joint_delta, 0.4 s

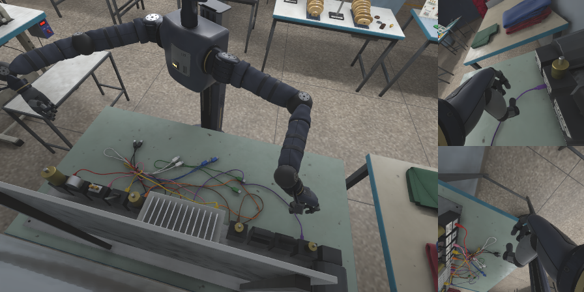R joints 86 29 -80 28 -67 99 -103, 657 -242 154, -24 91 -34, 9 -33 -94, 10, tips 18 29 107, 18 65 108, 6 43 74, -10 41 66, -22 40 59. L joints 107 104 -112 84 -132 89 -60, 275 787 91, 17 16 -97, 66 -75 -1, 13, tips 17 -27 106, 17 -67 107, 7 -43 74, -10 -40 66, -21 -39 60. Torso joints 656. Base. Camera 684 677 862, -46 -34 -82, -65 76 5

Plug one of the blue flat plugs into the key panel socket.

Rt500500499i500501500m500500500r500500500l500500500 L492519533614527665682501t500500500i500499500m500500500r500501499l500500500 B500500500
